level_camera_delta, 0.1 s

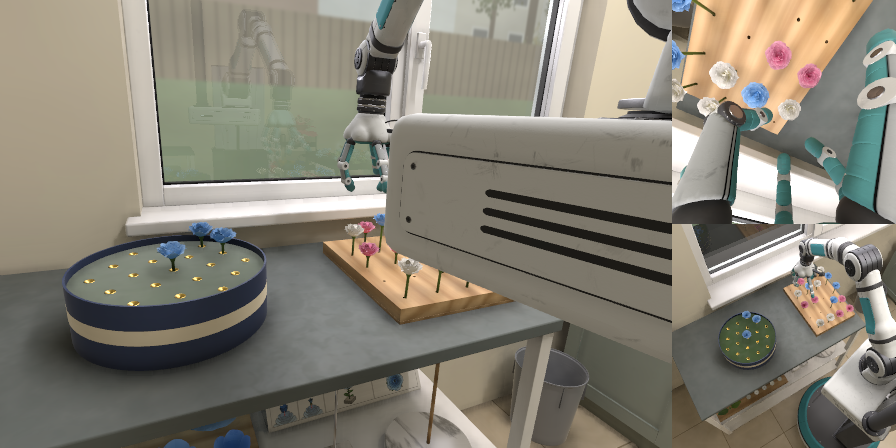R 67 150 847, -4 100 1, -100 -4 1, 56, tips 0 -35 147, 113 -36 129, 21 29 147, -21 29 147, -112 -36 130. Base. Camera 347, 1 28 96, 100 -3 0

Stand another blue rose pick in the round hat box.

R536507514501500500499t500500500i500500500m500500500r500500500l500500500
